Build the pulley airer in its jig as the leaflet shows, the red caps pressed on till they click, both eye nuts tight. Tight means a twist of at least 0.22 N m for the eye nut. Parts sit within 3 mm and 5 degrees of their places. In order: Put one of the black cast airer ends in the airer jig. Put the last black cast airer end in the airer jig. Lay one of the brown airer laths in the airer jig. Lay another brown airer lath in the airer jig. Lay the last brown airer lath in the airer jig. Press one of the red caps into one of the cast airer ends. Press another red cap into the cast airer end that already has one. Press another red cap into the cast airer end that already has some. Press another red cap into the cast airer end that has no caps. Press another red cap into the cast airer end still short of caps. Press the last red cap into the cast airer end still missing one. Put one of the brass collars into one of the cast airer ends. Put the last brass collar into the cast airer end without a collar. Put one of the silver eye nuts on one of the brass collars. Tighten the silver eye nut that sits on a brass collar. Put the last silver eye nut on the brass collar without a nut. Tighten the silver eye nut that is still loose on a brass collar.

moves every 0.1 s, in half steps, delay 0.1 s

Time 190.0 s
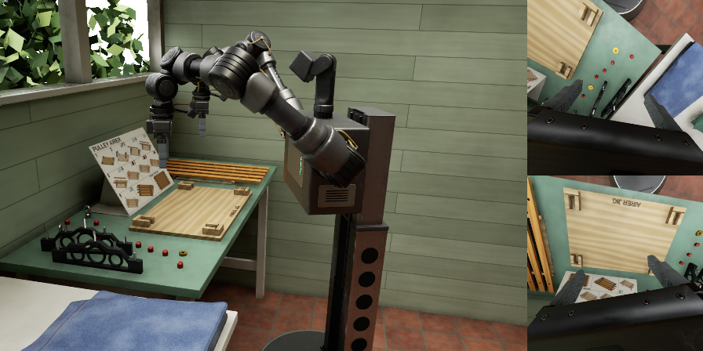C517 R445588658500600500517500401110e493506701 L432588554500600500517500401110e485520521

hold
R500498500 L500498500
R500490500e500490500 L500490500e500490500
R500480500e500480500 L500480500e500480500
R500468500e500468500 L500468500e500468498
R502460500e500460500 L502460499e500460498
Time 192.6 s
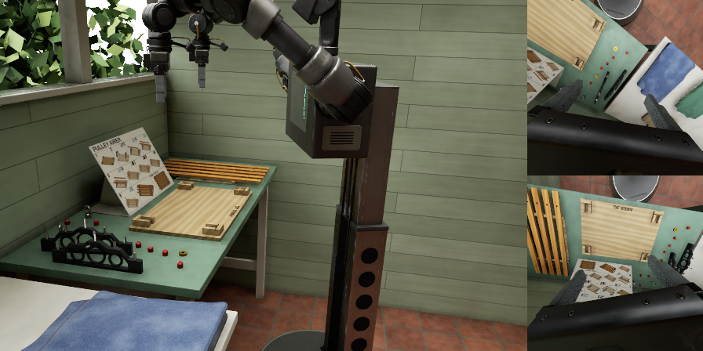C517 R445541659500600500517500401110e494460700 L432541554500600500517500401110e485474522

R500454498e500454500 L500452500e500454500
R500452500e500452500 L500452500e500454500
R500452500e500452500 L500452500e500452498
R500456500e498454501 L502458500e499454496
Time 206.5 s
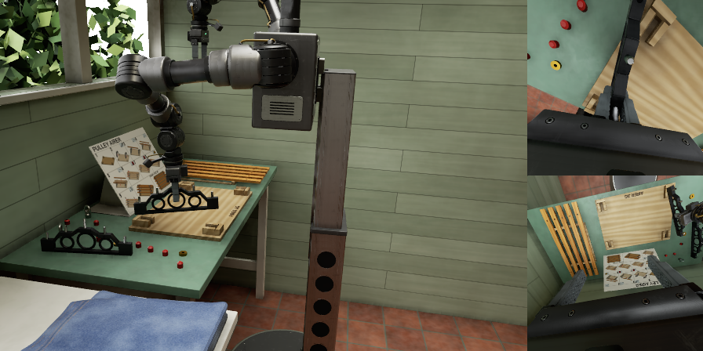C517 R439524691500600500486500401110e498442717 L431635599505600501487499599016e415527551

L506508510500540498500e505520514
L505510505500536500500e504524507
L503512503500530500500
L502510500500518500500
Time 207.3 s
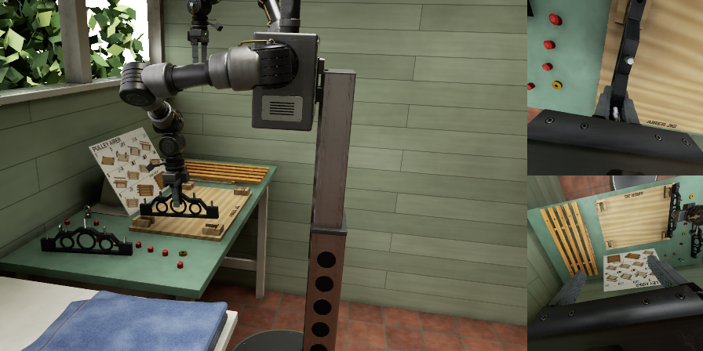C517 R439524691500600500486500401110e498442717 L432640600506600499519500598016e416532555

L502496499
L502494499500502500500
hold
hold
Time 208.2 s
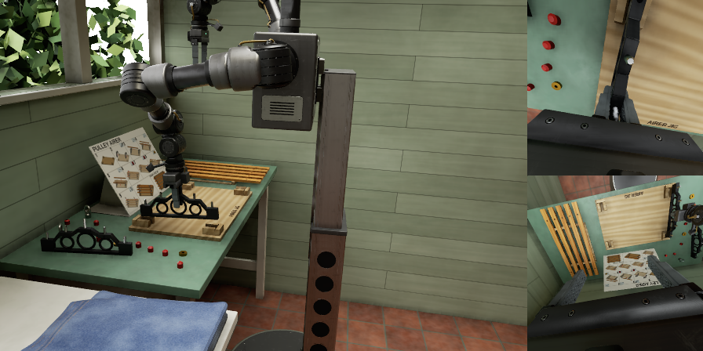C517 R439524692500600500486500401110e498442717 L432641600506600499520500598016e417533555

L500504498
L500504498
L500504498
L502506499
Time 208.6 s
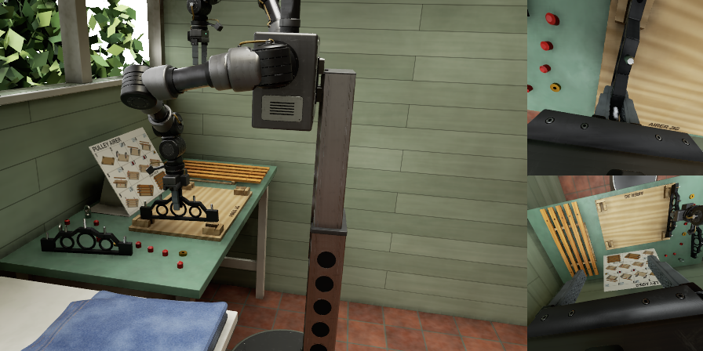C517 R439524691500600500486500401110e498442717 L432643600506600499520500598016e417534555

L500506500
L500506500e503518497
L496502501500498500500
L494500501
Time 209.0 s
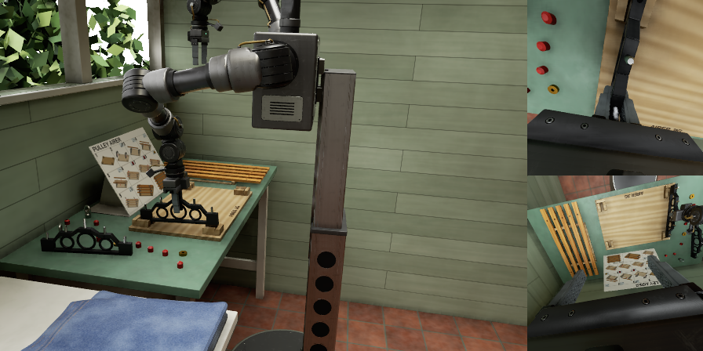C517 R439524692500600500486500401110e498442717 L432646600506600499520500598016e417537555

L489498502
L489498502
L491500502e502510499
L498502500499498504500e504516501
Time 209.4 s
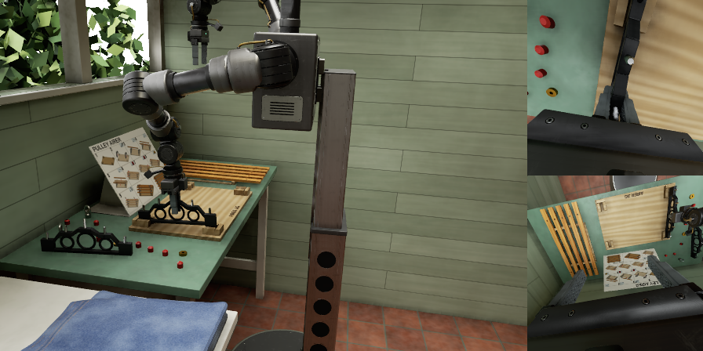C517 R439524692500600500486500401110e498442717 L430647600506600499519499598016e418539554

L500506498501500506500e502510499
L500506498501500506500e502506500
L503506497501500504500e502506500
L505504497501500504500e501506502
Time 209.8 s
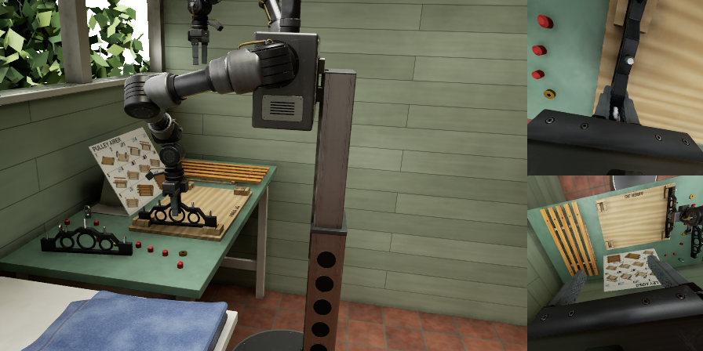C517 R439524692500600500486500401110e498442717 L430649600503600500519500598016e418541554

L505504497501500504500e501506502
L507504497499500504500e503508505
L507506497e503508505
L507502497500500502500e501504502
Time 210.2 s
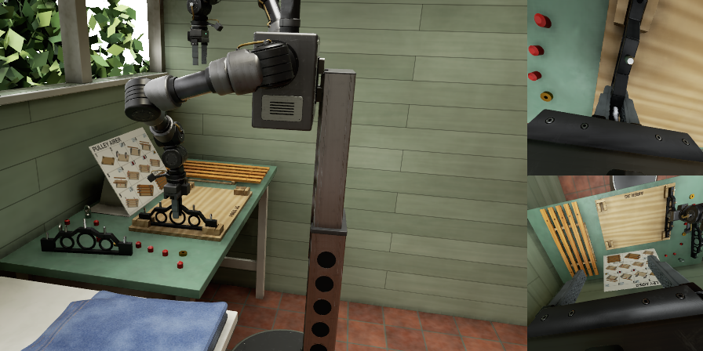C517 R439524692500600500486500401110e498442717 L431651600500600500519500598016e419543554

Le500498502
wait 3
L502492499
hold
hold
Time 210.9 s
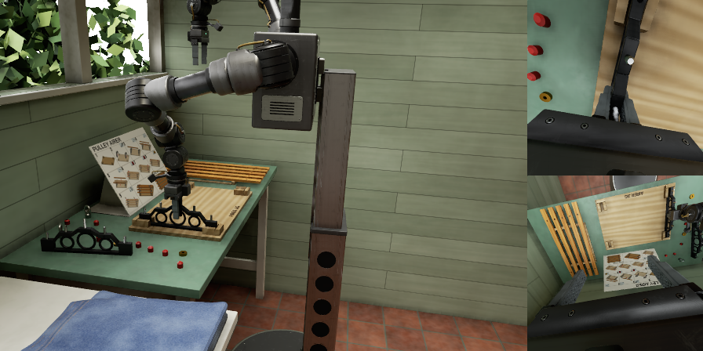C517 R439525692500600500486500401110e498442717 L431652600500600500519500598016e419543554

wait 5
L502500499500500500524
hold
hold
hold
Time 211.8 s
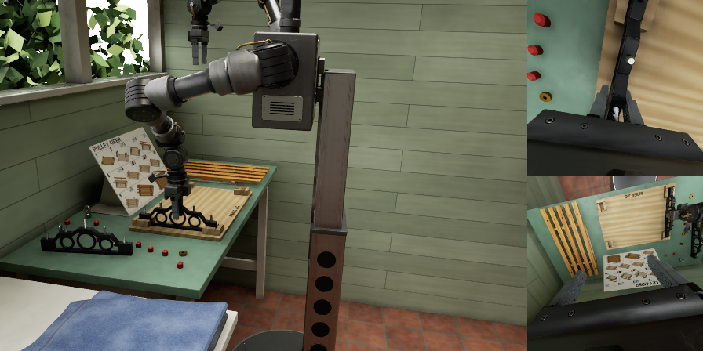C517 R439524692500600500486500401110e498442717 L431652600500600500519500598033e419543554

hold
hold
L500474500
L500446500
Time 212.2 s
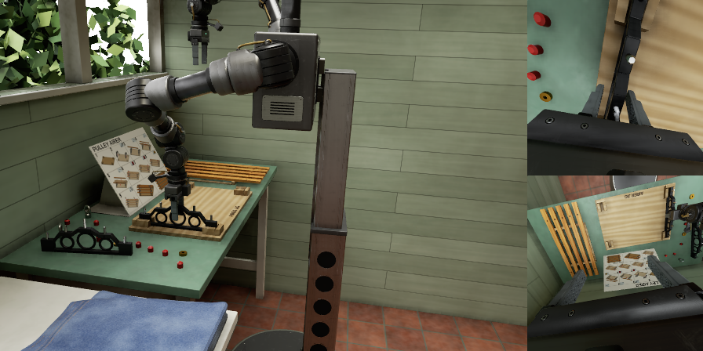C517 R439524692500600500486500401110e498442717 L431652600500600500519500598040e419543554

L500418498
L501410496
L492414492
L476426482500500500505
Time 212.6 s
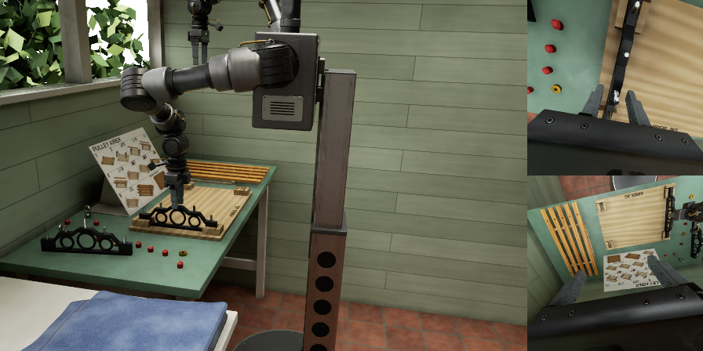C517 R439524691500600500486500401110e498442717 L431639600500600500519500598040e416534552

L445442462
L417456443e488446438
L394472428498500500497
L385484423
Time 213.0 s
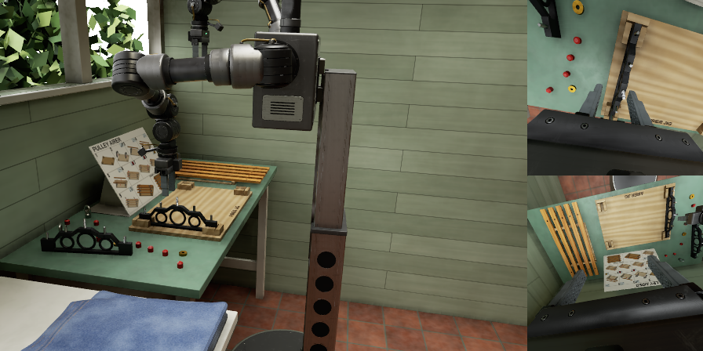C517 R439524692500600500486500401110e498442717 L422627594499600500519500598045e414523543

L378492418500496500500
L375498419500494500500
L378504418500490500500
L377508419500488500500
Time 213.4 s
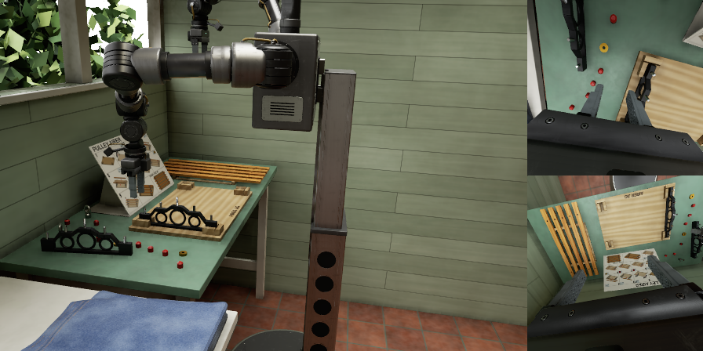C517 R439524691500600500486500401110e498442717 L400624579500600500517500599042e413519531

L382516418500484500500
L385524421500484502500
L406530428500486502500
L431530445500490502500
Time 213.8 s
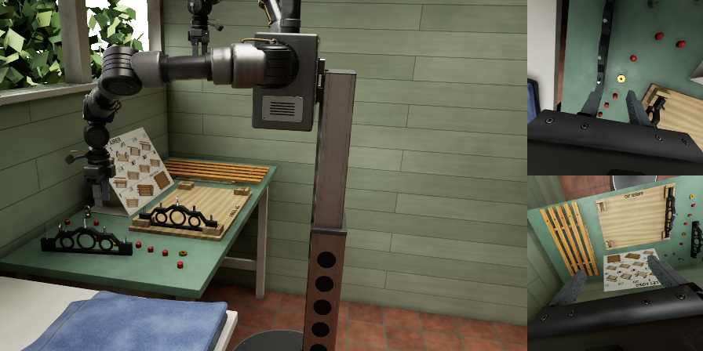C517 R439524691500600500486500401110e498442717 L377627563501600500508500600042e414523528

L463524466
L487516487
L500508500
L501506502
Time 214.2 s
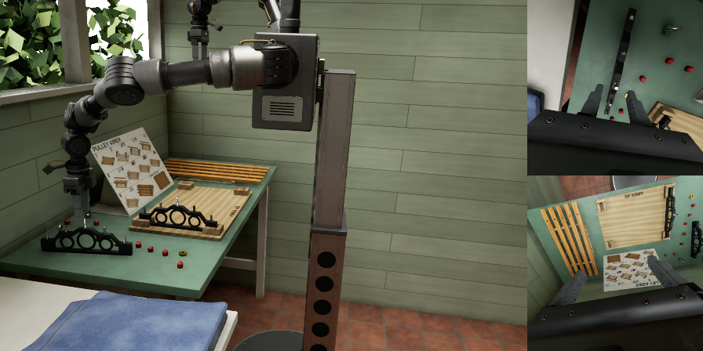C517 R439524691500600500486500401110e498442717 L367632556500600500504500600042e414528531

hold
L500504500
hold
hold
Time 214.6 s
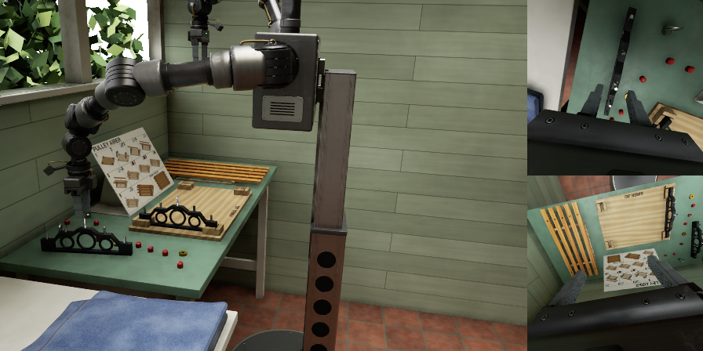C517 R439524691500600500486500401110e498442717 L367633556500600500504500600042e414529531

hold
L501520502
L500542502
L501560502e510562525
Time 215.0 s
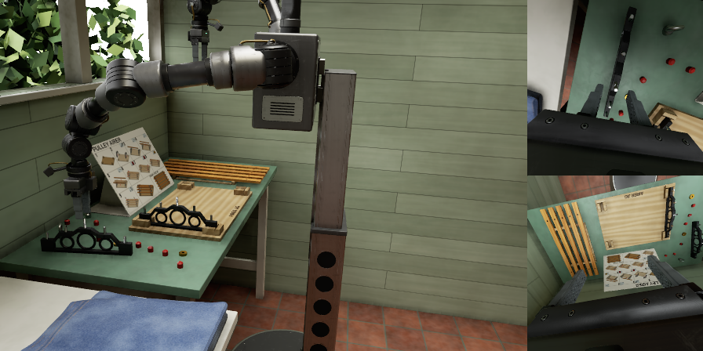C517 R439524691500600500486500401110e498442717 L367635556500600500504500600042e414530532

L498562500e516568528
L500564500
L500562500
L500558502
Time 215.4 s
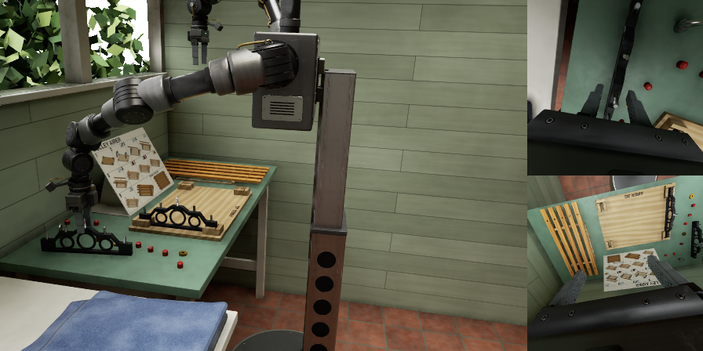C517 R439524691500600500486500401110e498442717 L367647556500600500504500600042e417542538

L500550502
L500532502
hold
hold
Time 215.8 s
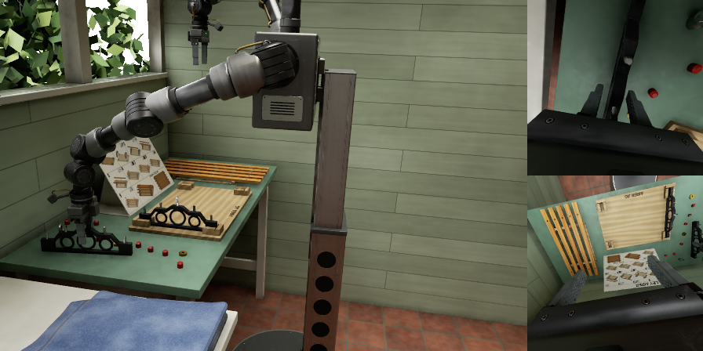C517 R439524692500600500486500401110e498442717 L367655557500600500504500600042e421552546

L499500498500500500460
L499500498500500500460
L500500500500500500460
L501500502500500500472
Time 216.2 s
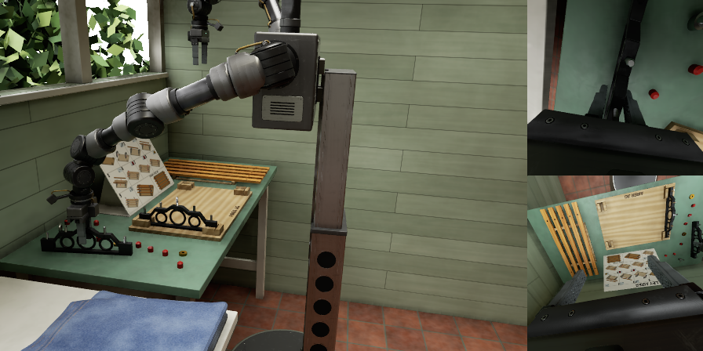C517 R439524691500600500486500401110e498442717 L367656556500600500504500600022e421553547

hold
hold
hold
hold
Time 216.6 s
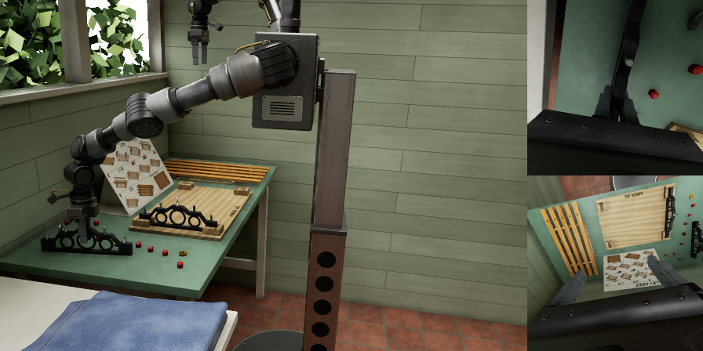C517 R439524691500600500486500401110e498442717 L367656556500600500504500600016e421553547

hold
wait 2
L502484500
L504466501500496500500
L509438504500486500500
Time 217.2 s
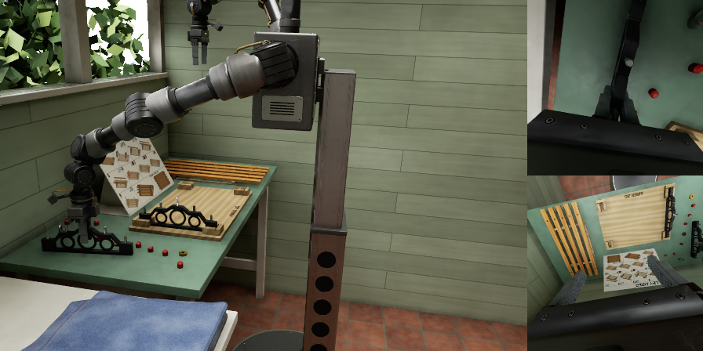C517 R439524691500600500486500401110e498442717 L368655557500600500504500600016e421553546

L520416513500476498500
L534394522502470499500
L545388527503466497500
L553388527503464497500
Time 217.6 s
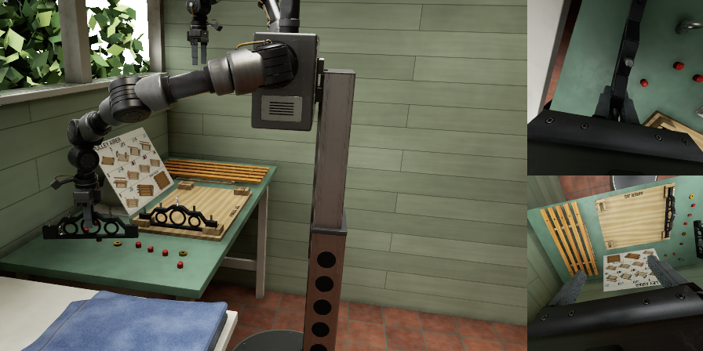C517 R438524691500600500486500401110e498442717 L372641559500600500487500599016e416540533

L559400526501464496500
L561404527501464496500e497448454
L562410525501466496500e499442463
L557424522501472496500e500442473
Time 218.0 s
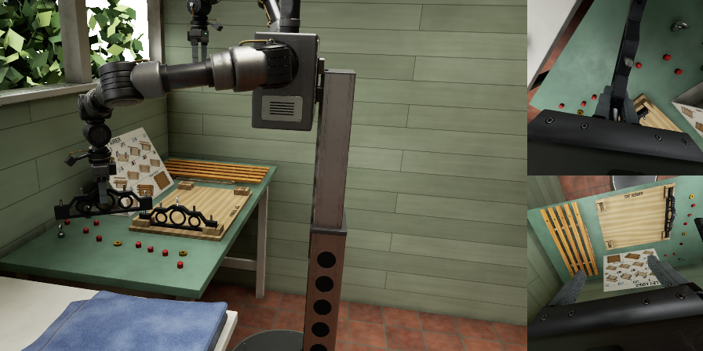C517 R439524691500600500486500401110e498442717 L383623564502600501463500593016e415529521

L547442517500478498500e500456482
L528464511500488498500e500476492
Le501490496
hold
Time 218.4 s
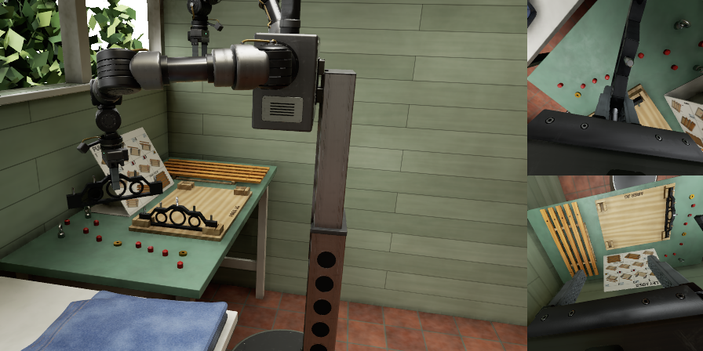C517 R439524691500600500486500401110e498443717 L390614567503600502452500588016e415522517

hold
hold
hold
hold
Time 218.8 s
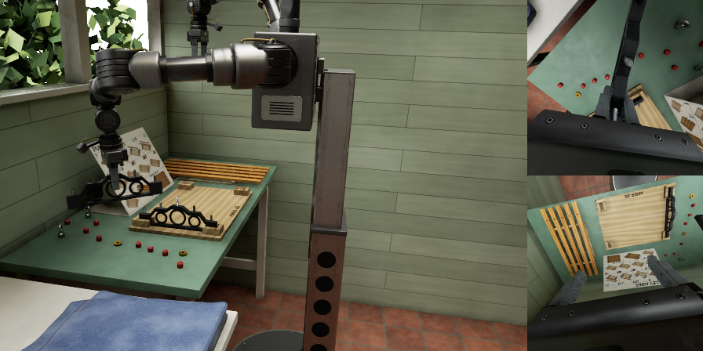C517 R438524691500600500486500401110e498442717 L390614567503600502452500588016e415522517

L505488503
hold
hold
hold
